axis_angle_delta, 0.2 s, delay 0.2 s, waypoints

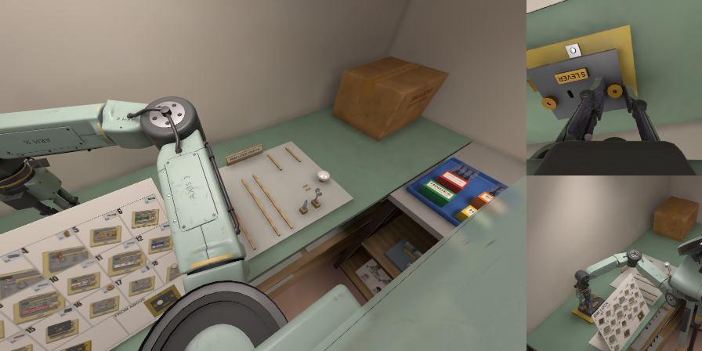R 717 283 83, 1 0 -100, 20 98 1, 32. Base. Head -30 48. Camera 224 -39 534, 58 -34 -74, -50 -87 0

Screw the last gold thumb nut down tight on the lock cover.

position: 0.0 0.0 0.0; rotation: -0.01 0.00 1.00 48.5
